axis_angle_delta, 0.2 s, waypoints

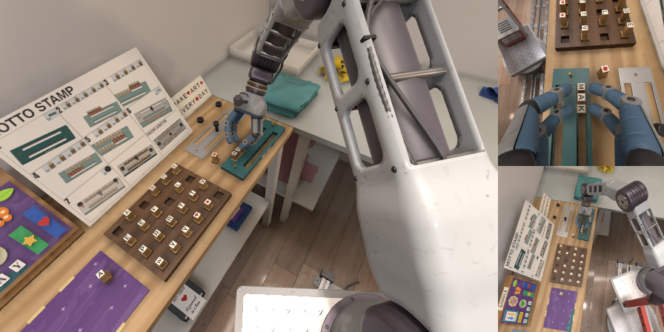R 780 242 53, -49 29 -82, 52 86 -1, 24, tips 18 -20 147, 18 20 146, -18 20 146, -18 -20 146. Base. Head 2 52. Camera 278 193 578, 61 2 -79, 4 -100 0

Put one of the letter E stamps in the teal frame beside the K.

position: -0.7 1.3 2.3; rotation: -0.34 0.94 0.00 0.1; gripper: 2.6; thumb: 0.0 0.0 0.0; index: 0.0 0.1 0.0; middle: 0.0 0.1 0.0; ring: 0.0 -0.1 0.0
base: 0.0 0.0 0.0
head: 0.1 0.0
